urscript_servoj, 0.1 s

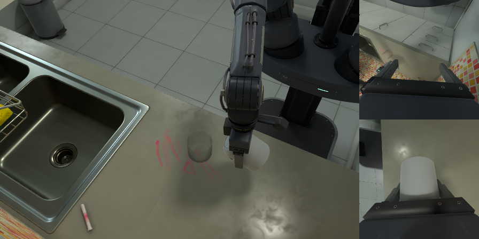R joints -16 53 -1 55 -14 75 96, 607 -74 123, 0 9 -100, 97 23 2, 83. L joints 2 -44 4 136 3 60 4, 244 201 239, 47 -31 -83, -5 92 -38, 110. Torso joints 500. Camera 1028 32 855, -48 -34 -81, -50 86 -7
servoj([-0.2777, 0.9337, -0.0193, 0.9685, -0.2436, 1.3174, 1.6692]) # right
rq_move(64) # right
servoj([0.0331, -0.7644, 0.0684, 2.3686, 0.0503, 1.0493, 0.0745]) # left
rq_move(0) # left
set_torso([0.500])

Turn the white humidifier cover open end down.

servoj([-0.3485, 0.9193, -0.0949, 0.9717, -0.3484, 1.3507, 1.6977]) # right
rq_move(84) # right
